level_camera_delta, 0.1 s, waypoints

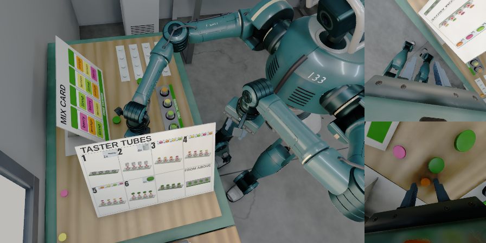R -90 908 430, 0 100 0, 38 0 92, 41. L 234 702 378, 0 100 0, -76 0 65, 42. Base. Camera 945, 8 86 50, 100 -9 0

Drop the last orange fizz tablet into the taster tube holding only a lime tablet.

R501514500500498501478 L499501499 B500500500
